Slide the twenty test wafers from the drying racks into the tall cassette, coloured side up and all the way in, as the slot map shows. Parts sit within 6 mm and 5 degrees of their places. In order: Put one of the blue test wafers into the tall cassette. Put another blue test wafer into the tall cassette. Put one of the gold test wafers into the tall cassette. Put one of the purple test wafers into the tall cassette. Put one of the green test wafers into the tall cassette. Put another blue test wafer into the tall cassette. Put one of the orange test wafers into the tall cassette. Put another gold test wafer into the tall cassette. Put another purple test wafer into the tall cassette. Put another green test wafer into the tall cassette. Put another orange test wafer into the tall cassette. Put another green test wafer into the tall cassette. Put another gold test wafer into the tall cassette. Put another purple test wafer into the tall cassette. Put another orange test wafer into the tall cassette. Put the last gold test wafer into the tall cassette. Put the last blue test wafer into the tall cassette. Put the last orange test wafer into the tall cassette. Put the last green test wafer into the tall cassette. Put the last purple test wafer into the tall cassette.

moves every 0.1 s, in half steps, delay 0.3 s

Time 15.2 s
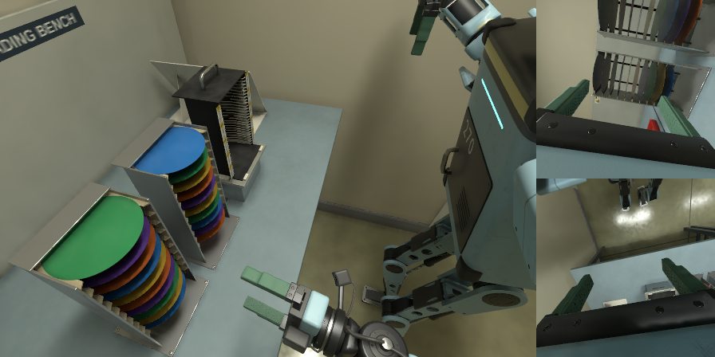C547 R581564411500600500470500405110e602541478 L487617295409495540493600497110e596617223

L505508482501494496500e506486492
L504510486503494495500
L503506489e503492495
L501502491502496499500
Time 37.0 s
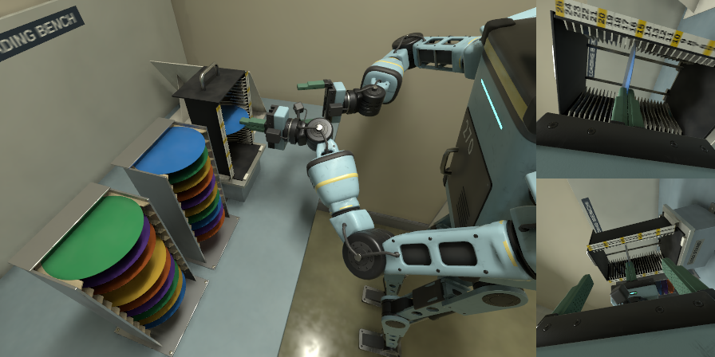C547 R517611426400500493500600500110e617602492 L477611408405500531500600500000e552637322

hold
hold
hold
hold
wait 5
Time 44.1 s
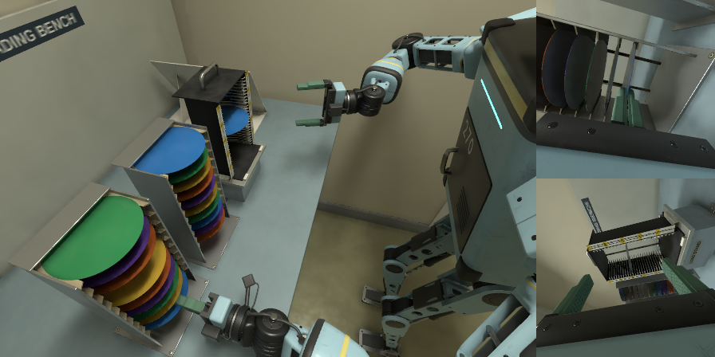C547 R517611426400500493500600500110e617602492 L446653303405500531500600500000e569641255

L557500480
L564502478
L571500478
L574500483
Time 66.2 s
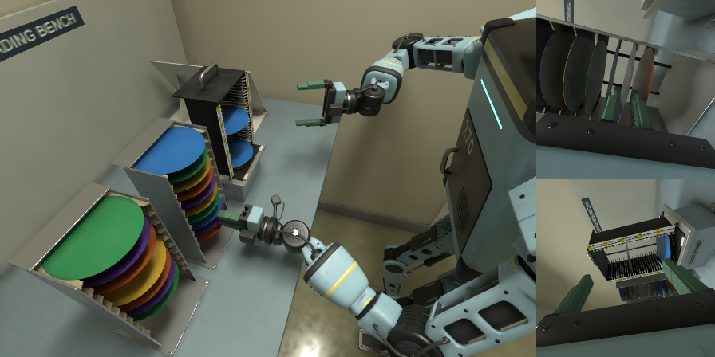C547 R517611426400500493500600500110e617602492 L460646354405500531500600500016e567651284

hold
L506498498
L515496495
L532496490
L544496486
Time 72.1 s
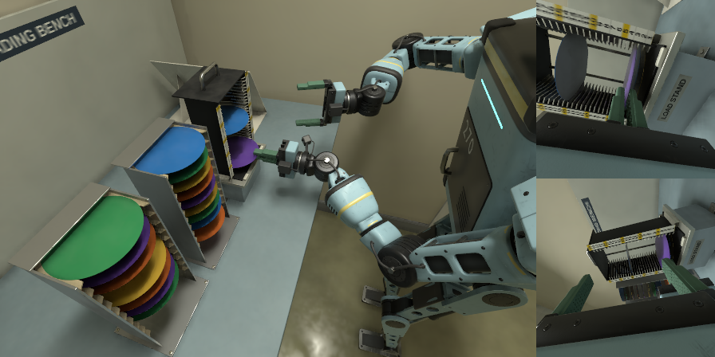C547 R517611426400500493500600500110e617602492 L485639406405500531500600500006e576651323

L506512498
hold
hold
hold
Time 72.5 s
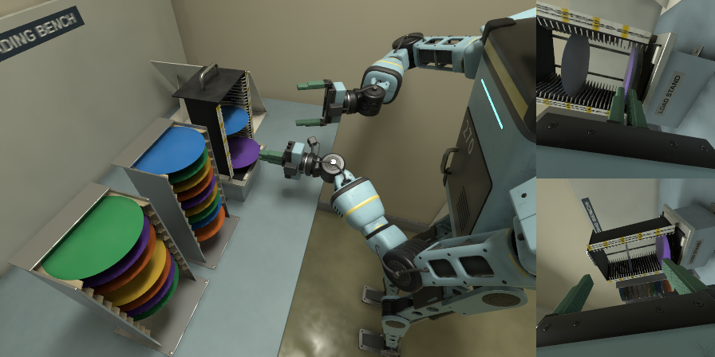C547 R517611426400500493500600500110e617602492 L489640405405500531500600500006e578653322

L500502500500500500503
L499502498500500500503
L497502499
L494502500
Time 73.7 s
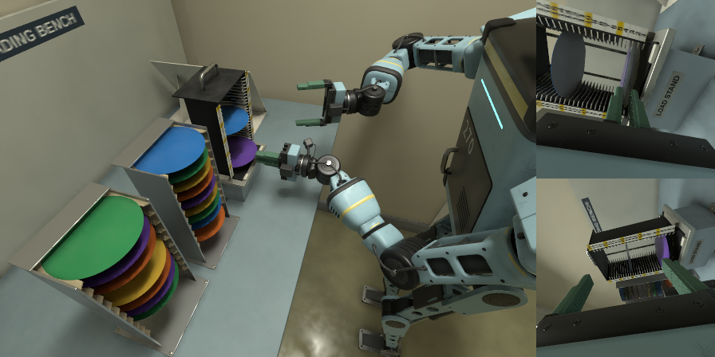C547 R517611426400500493500600500110e617602492 L485641406405500531500600500002e575651323

L490500503
L494500502
hold
hold
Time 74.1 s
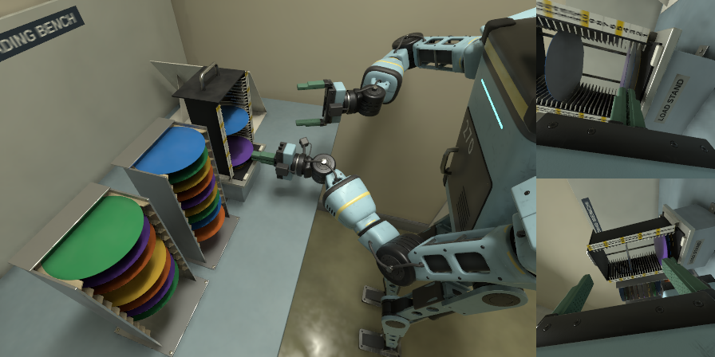C547 R517611426400500493500600500110e617602492 L482641407405500531500600500002e574650324

hold
L510500497
L520498491500500500514
L536500480e519518473
L544500467
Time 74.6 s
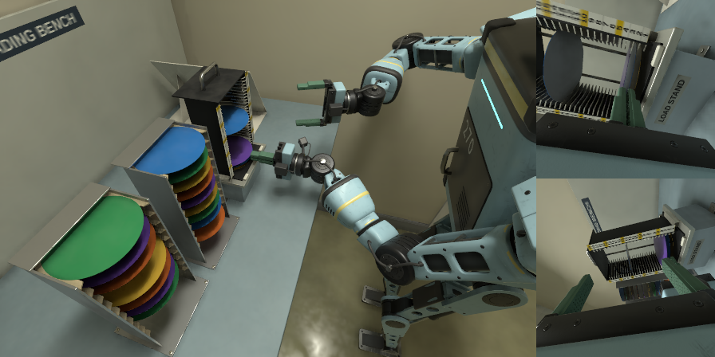C547 R517611426400500493500600500110e617602492 L482641407405500531500600500002e573650325

L538500440
L519498414
L494500401
L477498400
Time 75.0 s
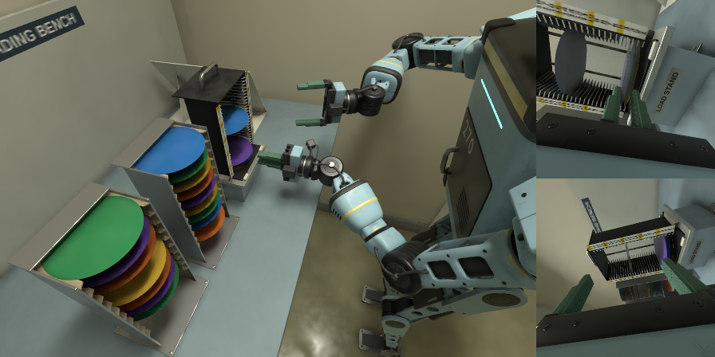C547 R517611426400500493500600500110e617602492 L490641402405500531500600500016e579655316

L469498401
L469500401
L466500399
L463498403e484486415
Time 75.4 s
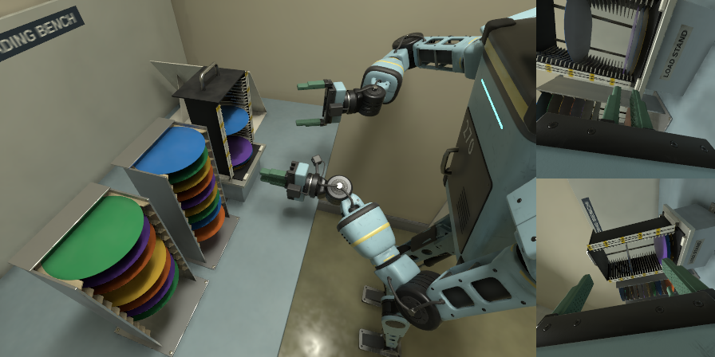C547 R517611426400500493500600500110e617602492 L488641381405500531500600500016e580658298

L464500404
L466502404
L467500401
L468496397
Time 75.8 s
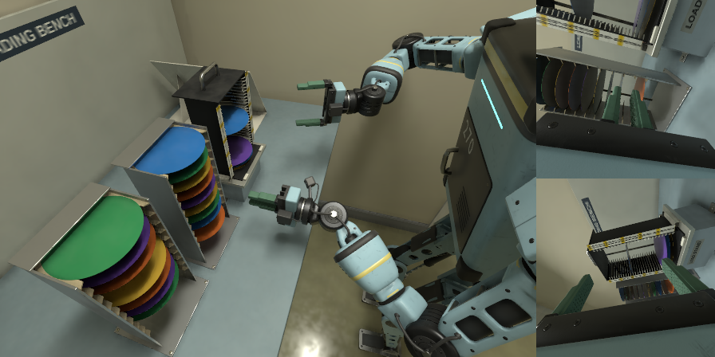C547 R517611426400500493500600500110e617602492 L481641360405500531500600500016e578655280

L466496399
L468496403
L470496405
L469496403
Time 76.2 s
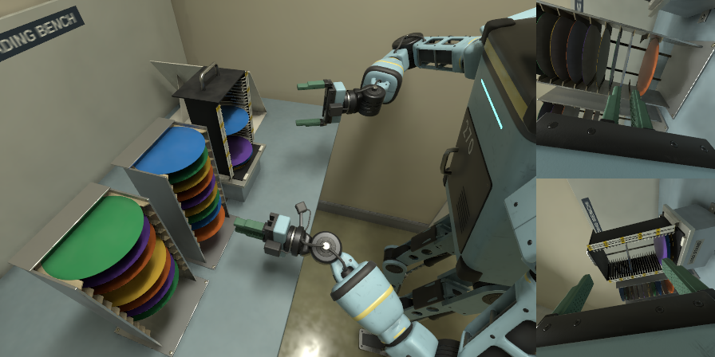C547 R517611426400500493500600500110e617602492 L474640338405500531500600500016e578650263

L466498404
L462500407
L453500418
L444498436
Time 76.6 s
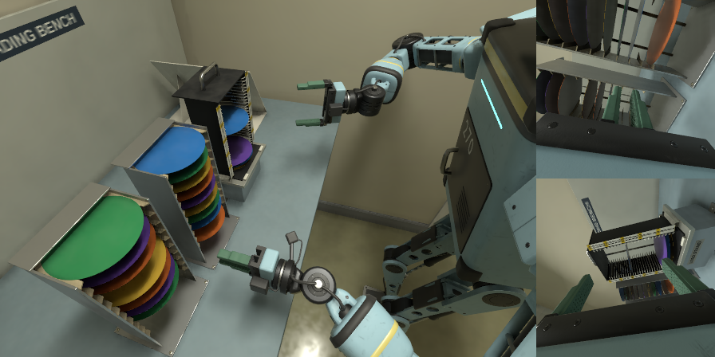C547 R517611426400500493500600500110e617602492 L468640320405500531500600500016e579644253

L442498468
L447500498
L452502513
L456500514
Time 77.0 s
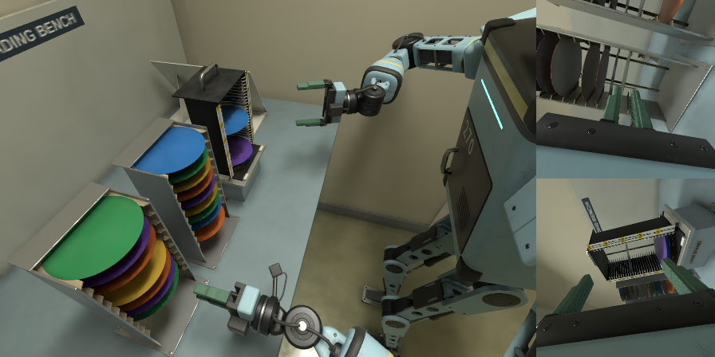C547 R517611426400500493500600500110e617602492 L458639302405500531500600500016e577639247

L466500513
L478500509
L489500504
hold
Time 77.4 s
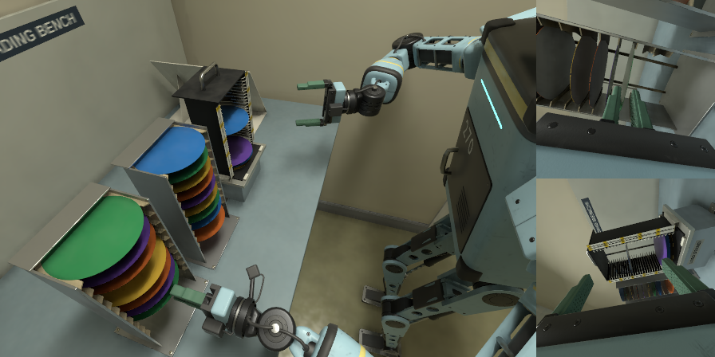C547 R517611426400500493500600500110e617602492 L447639303405500531500600500016e568638252

hold
hold
L500500500500500500484
hold
hold
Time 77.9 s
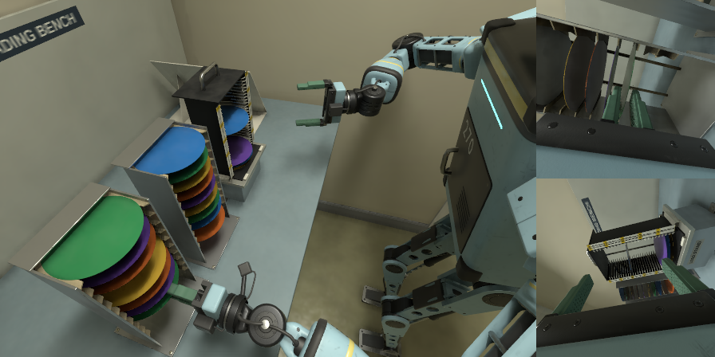C547 R517611426400500493500600500110e617602492 L444639304405500531500600500016e566638254

hold
L504498499
L511496494
L522496491
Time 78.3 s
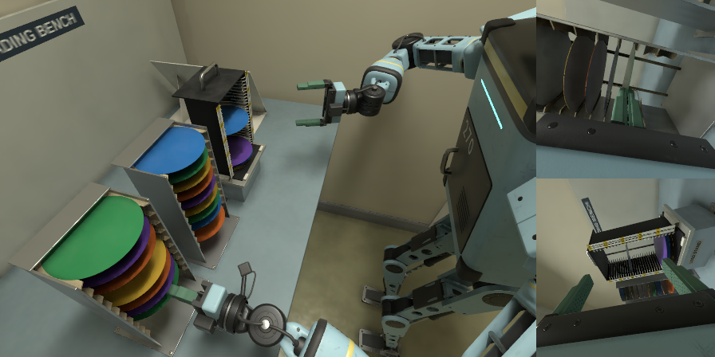C547 R517611426400500493500600500110e617602492 L444639304405500531500600500000e566638254

L535496491
L546498488
L552498484
L553500483
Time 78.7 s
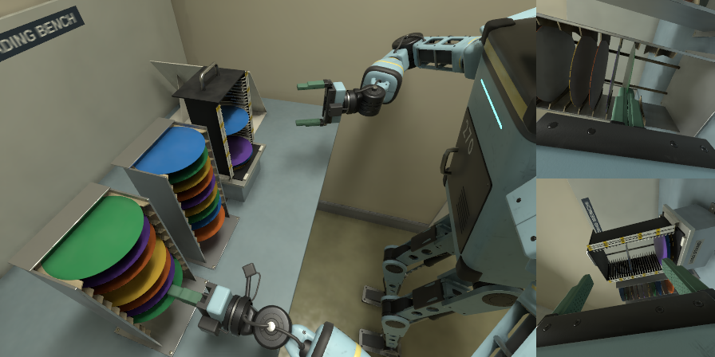C547 R517611426400500493500600500110e617602492 L447639303405500531500600500000e567638252

L557502480
L562502476e557496469
L567502475
L574500481
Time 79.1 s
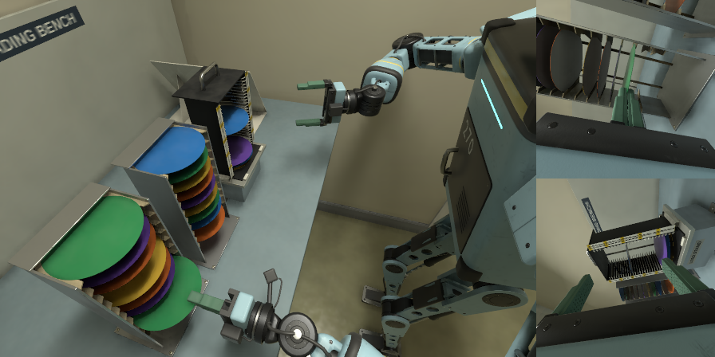C547 R517611426400500493500600500110e617602492 L459639300405500531500600500000e577638245

L577502491
L573500513
L567502540
L556500564
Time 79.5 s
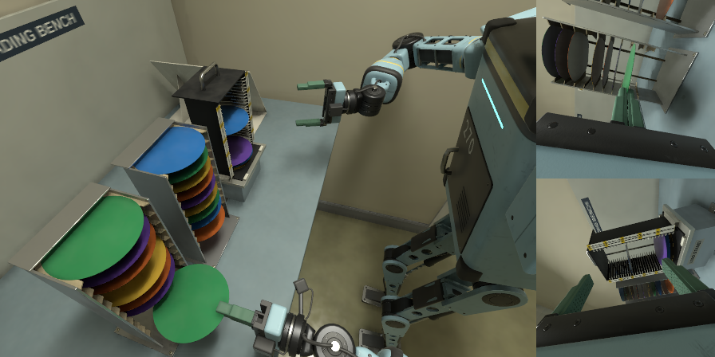C547 R517611426400500493500600500110e617602492 L474639295405500531500600500000e590637239

L540498582
L529494592
L526494595
L528494596
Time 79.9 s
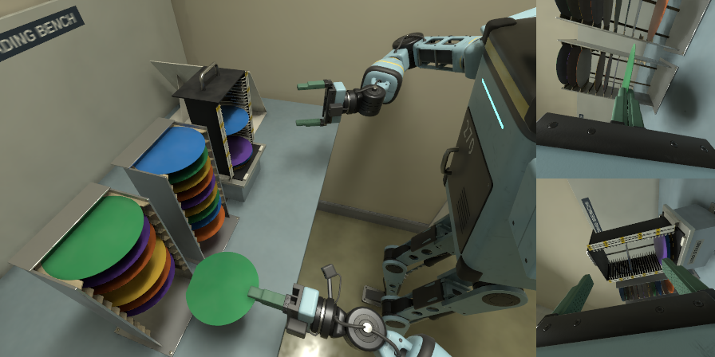C547 R517611426400500493500600500110e617602492 L487639305405500530500600500000e601639240

L531496597
L531496599e486540567
L534496602500502500500
L536494602
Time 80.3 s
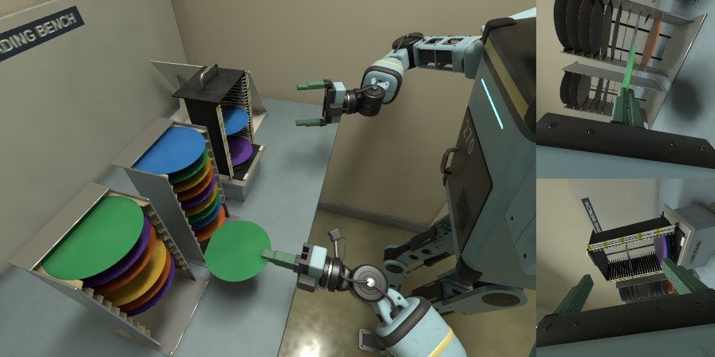C547 R517611426400500493500600500110e617602492 L494638328405500530500600500000e597649254

L536490602
L536488600
L533490599
L531494597
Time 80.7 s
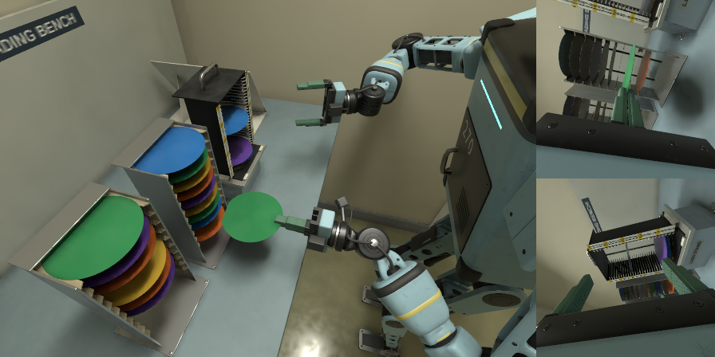C547 R517611426400500493500600501110e617602492 L502637350405500531500600500000e596657271

L531494597
L531494599e505504589
L532494601e497498585
L522498596e484494576
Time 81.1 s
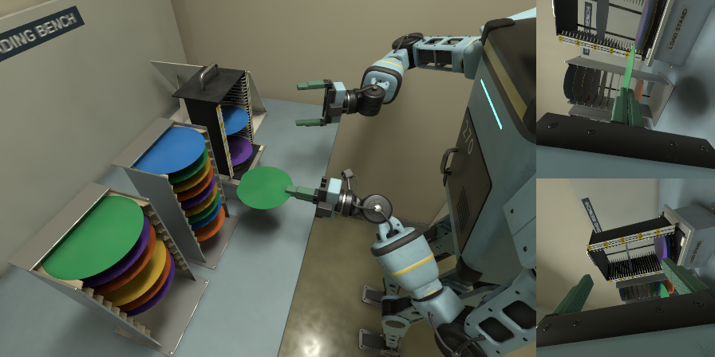C547 R517611426400500493500600500110e617602492 L508635368405500531500600500000e597661287

L505500589e467488567
L481502573
L456502554
L442504537
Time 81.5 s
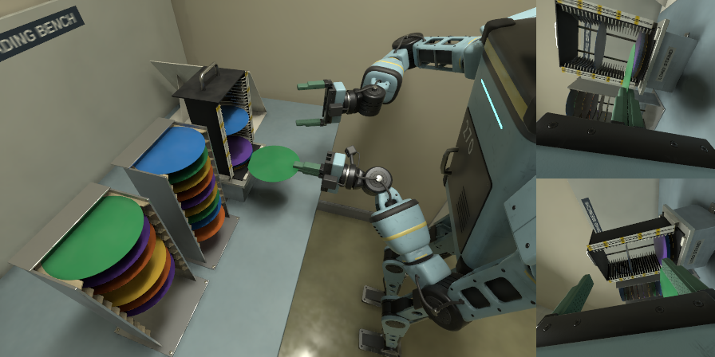C547 R517611426400500493500600500110e617602492 L513634392405500531500600500000e594660308

L443500524
L456500514
L471502507
L484500503
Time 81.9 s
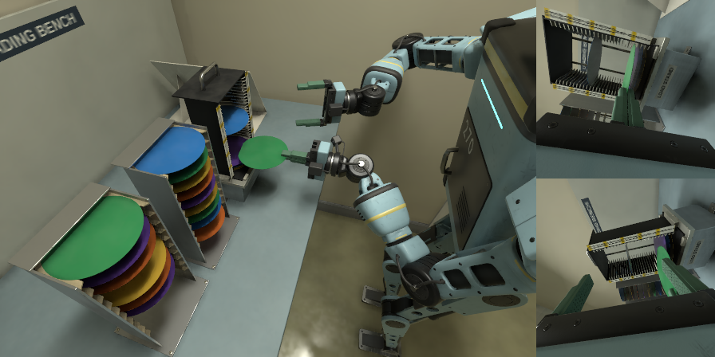C547 R517611426400500493500600500110e617602492 L502634401405500531500600500000e586657317

hold
L497500499
hold
L500500500
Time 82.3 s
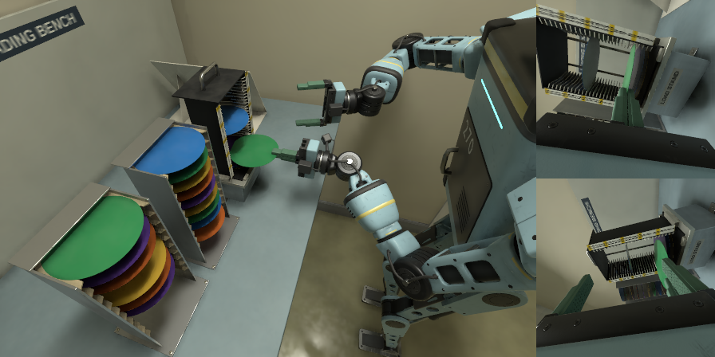C547 R517611426400500493500600500110e617602492 L498634402405500531500600500000e583655319

L498500501
L495500504
L485500507
L478500509
L470500512
L464498513
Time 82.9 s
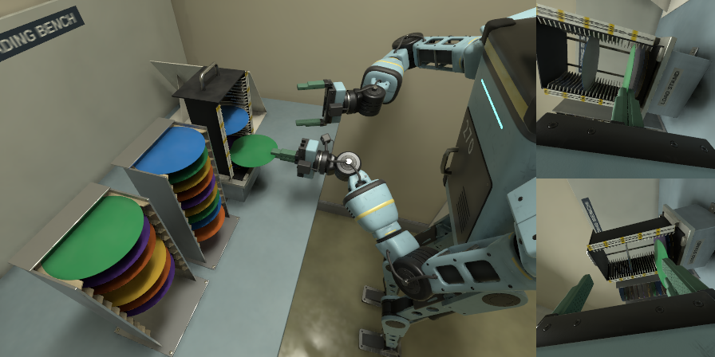C547 R517611426400500493500600500110e617602492 L497635403405500531500600500000e582655319

L462498512
L463500509e469484510
L463502509
L464500511
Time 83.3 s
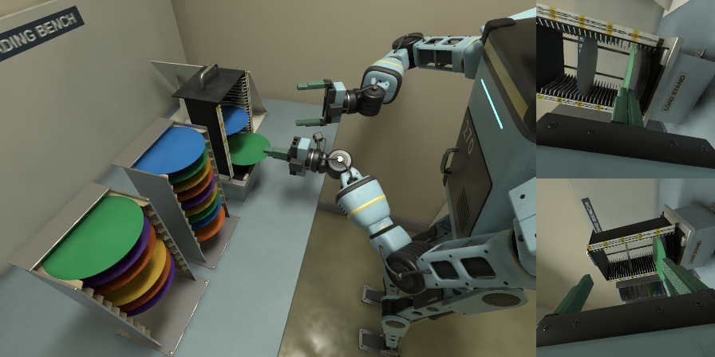C547 R517611426400500493500600500110e617602492 L490634405405500531500600500000e577652322

L466502513
L470502512
L475502508
L485500505
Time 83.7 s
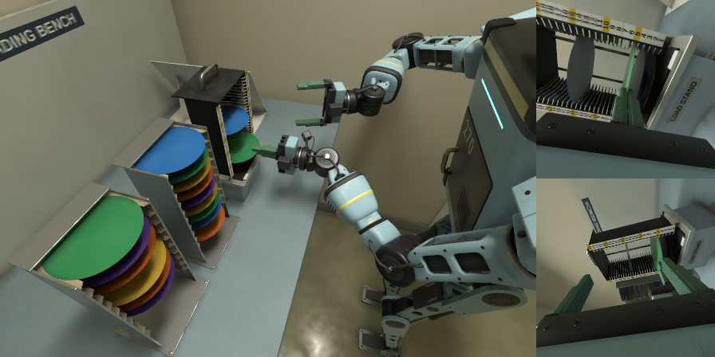C547 R517611426400500493500600500110e617602492 L482635408405500531500600500000e572649325

L492498502
hold
L500500500
hold
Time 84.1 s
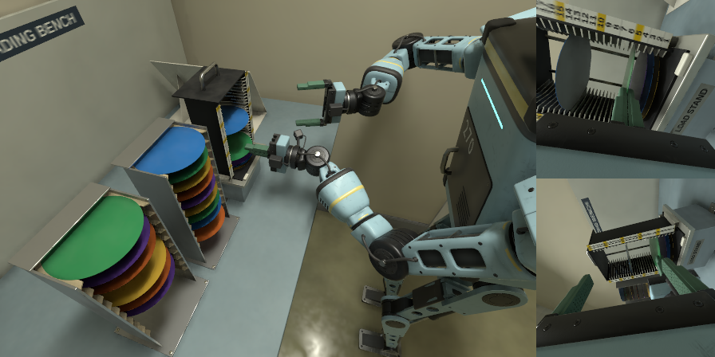C547 R517611426400500493500600500110e617602492 L478635409405500531500600500000e569647327

hold
L500500500500500500514
L500500500500500500510
hold
hold
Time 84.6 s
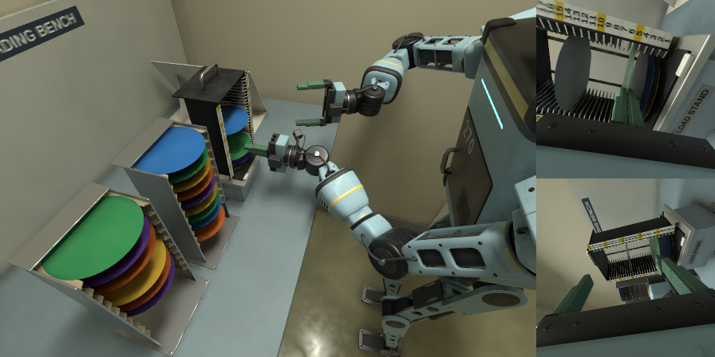C547 R517611426400500493500600500110e617602492 L477635409405500531500600500002e569647327

L502500499
L504500499
L510500497
L517500495
L523500493
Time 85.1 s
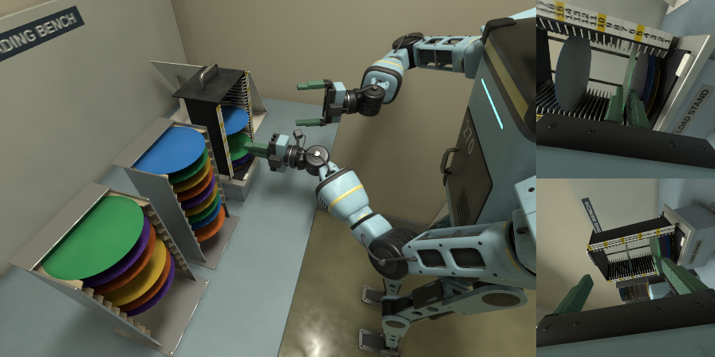C547 R517611426400500493500600500110e617602492 L478635409405500531500600500010e569647327

L524500490
L520500491
L513500496
L506500498
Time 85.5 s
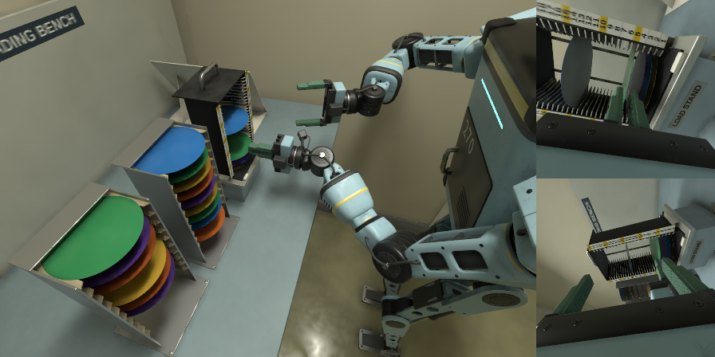C547 R517611426400500493500600500110e617602492 L482635408405500531500600500010e572649325

L502500499
hold
hold
L510498497
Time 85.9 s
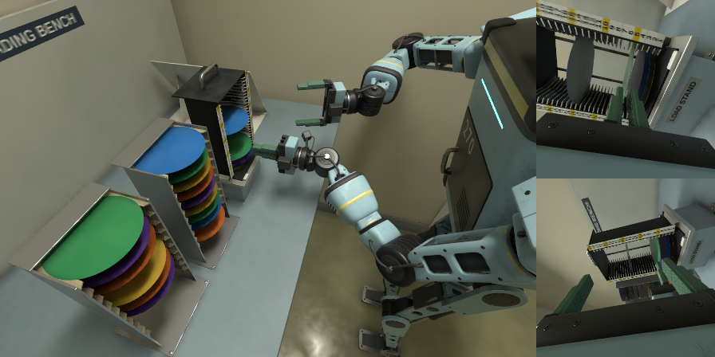C547 R517611426400500493500600500110e617602492 L484635407405500531500600500010e574650324

L520498491500500500506
L533500479
L538500461
L523504434
L500510412
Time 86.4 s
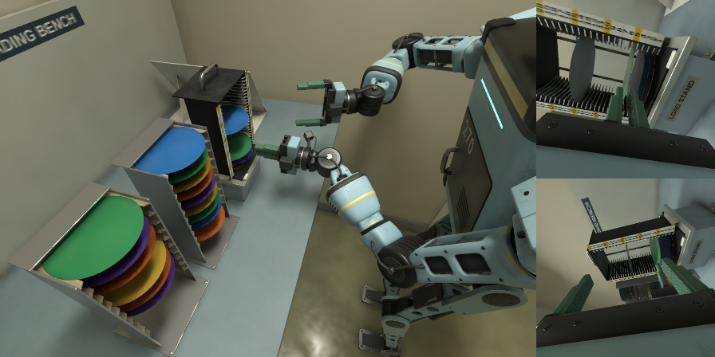C547 R517611426400500493500600500110e617602492 L487634406405500531500600500016e576652322

L480514402
L470518398e493510412
L466518399
L468518399
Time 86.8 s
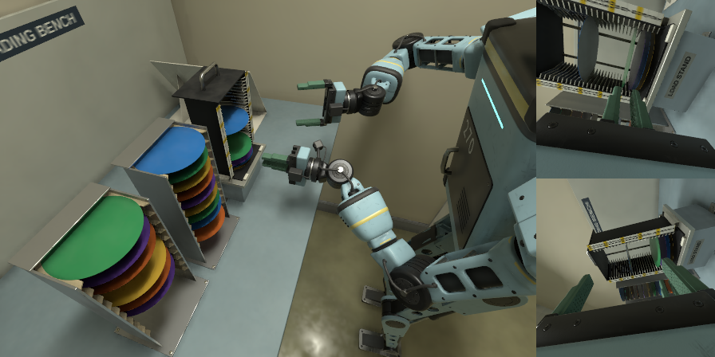C547 R517611426400500493500600500110e617602492 L490636390405500531500600500016e580657306

L469512401
L466510404
L452504413
L440502429
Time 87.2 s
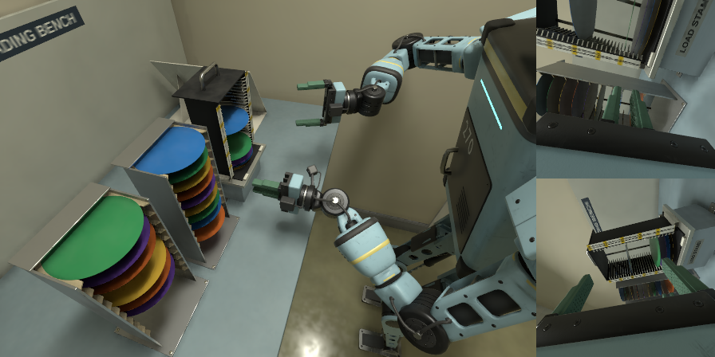C547 R517611426400500493500600500110e617602492 L484640368405500531500600500016e579657287

L438498463
L442500495e460484506
L449500512
L456500514
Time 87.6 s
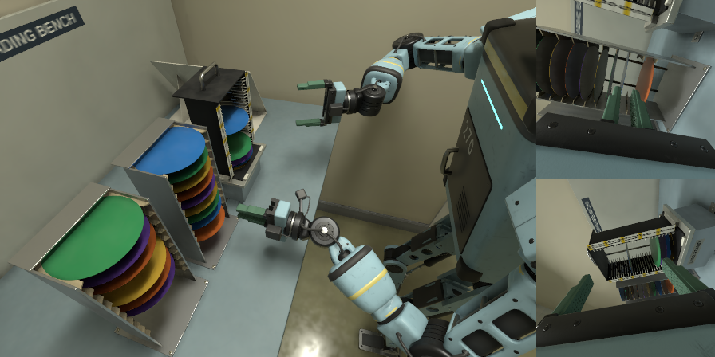C547 R517611426400500493500600501110e617602492 L473640351405500531500600500016e574653277

L466500511
L477498507
L489498504
hold
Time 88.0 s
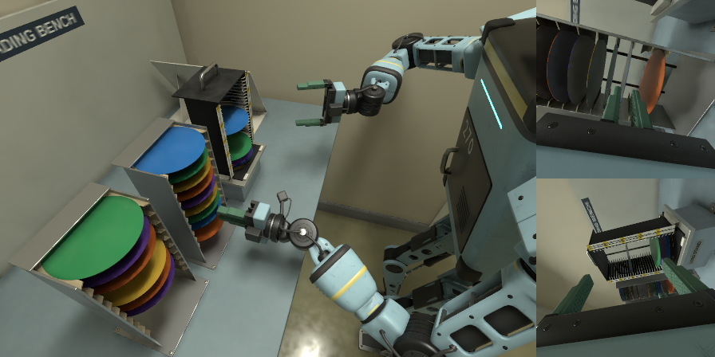C547 R517611426400500493500600500110e617602492 L462640353405500531500600500016e567651282

hold
hold
L500502500500500500484
hold
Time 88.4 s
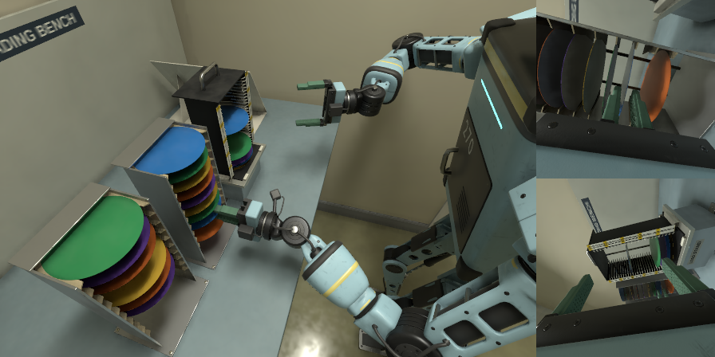C547 R517611426400500493500600500110e617602492 L460640354405500531500600500016e566650282

hold
hold
hold
hold
L504502499
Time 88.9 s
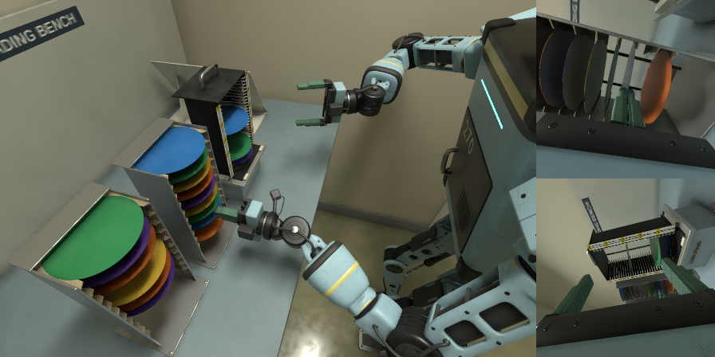C547 R517611426400500493500600500110e617602492 L460640354405499531499600500000e566650283

L510498497
L523496495
L541496489
L550496486
L552496486
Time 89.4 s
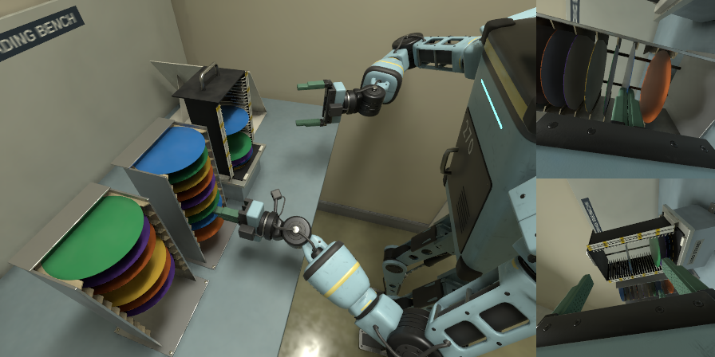C547 R517611426400500493500600500110e617602492 L461639353405500531500600500000e567651281

L553498483
L557500482
L562502478
L571500478
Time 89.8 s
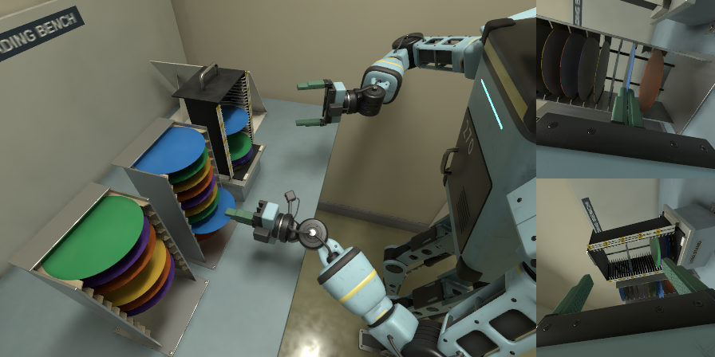C547 R517611426400500493500600500110e617602492 L472639351405500531500600500000e575653275

L576500482e553504469
L576498495
L572496515
L566494542
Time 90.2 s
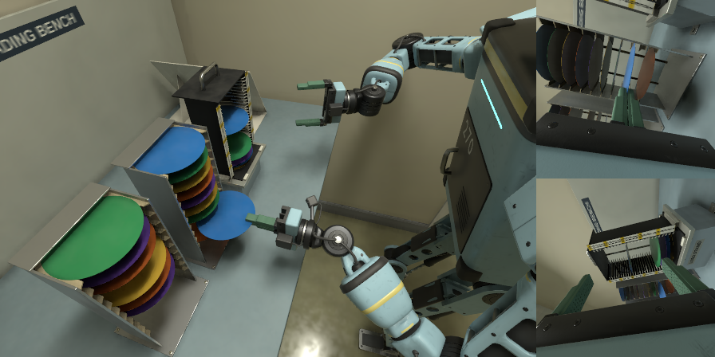C547 R517611426400500493500600500110e617602492 L484639346405500531500600500000e583654270

L555490569
L541484590
L533478599
L532474601
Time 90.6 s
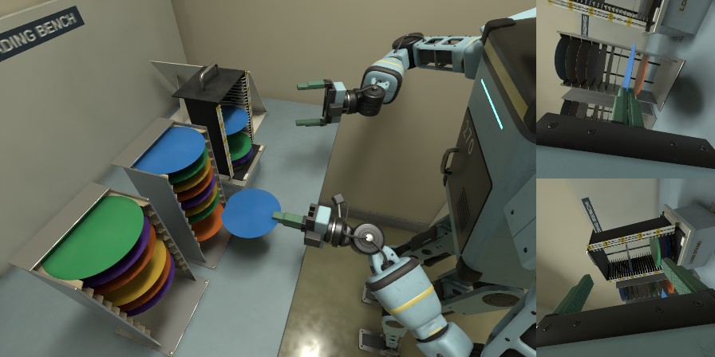C547 R517611426400500493500600500110e617602492 L502638351405500531500600500000e594658273

L531472599e496506595
L529474598
L520480596
L509490594e484490583
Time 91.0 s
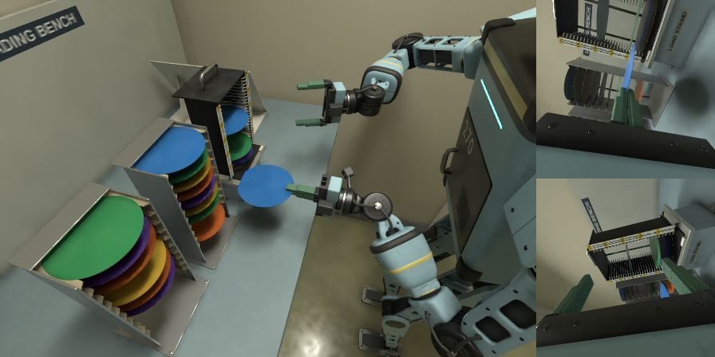C547 R517611426400500493500600500110e617602492 L508634370405500531500600500000e595661289

L488496581e464486566
L461502563e449480550
L444502543e441478533
L443500526
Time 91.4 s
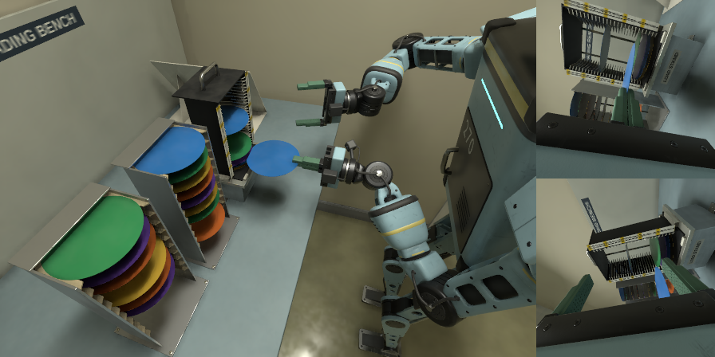C547 R517611426400500493500600500110e617602492 L513630391405500531500600500000e593660309

L454502514
L469498508
L483496505
L492498502
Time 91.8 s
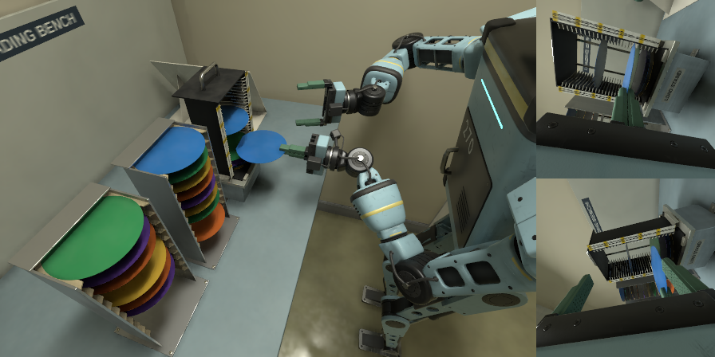C547 R517611426400500493500600500110e617602492 L501630402405500531500600500000e581655318

hold
hold
hold
L496500501
